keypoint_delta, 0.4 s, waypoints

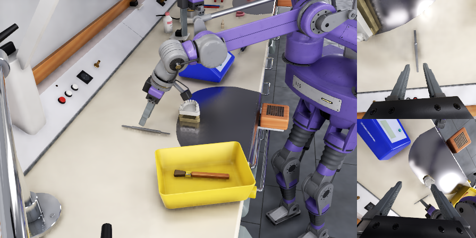R 28 441 1102, 0 100 0, 50 0 -87, 80. L -123 633 937, -40 91 12, -28 0 -96, 36. Camera 682, -2 56 82, 100 3 0

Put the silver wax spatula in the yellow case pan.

R500500500 L496531497504499515500499491
